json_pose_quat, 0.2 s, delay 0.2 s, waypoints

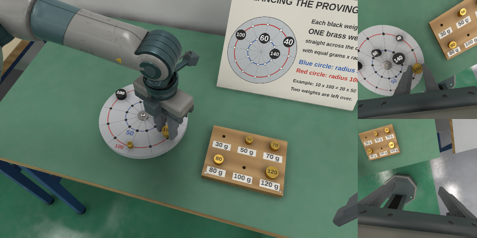R 476 -230 307, 0 0 -100, 0 -100 0, 128. L 519 212 108, 0 0 -100, 0 -100 0, 29. Base. Camera 260 -47 721, 42 35 -84, 62 -79 -2
{"right": {"position": [0.476, -0.230, 0.307], "rotation": [0.000, -1.000, 0.000, 0.001], "gripper": 0.128}, "left": {"position": [0.519, 0.212, 0.108], "rotation": [0.002, 1.000, 0.001, 0.000], "gripper": 0.029}, "base": [0.000, 0.000, 0.000]}

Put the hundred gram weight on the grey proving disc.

{"right": {"position": [0.476, -0.231, 0.306]}, "left": {"position": [0.519, 0.213, 0.102], "rotation": [0.000, 1.000, 0.000, -0.001], "gripper": 0.019}, "base": [0.000, 0.000, -0.001]}
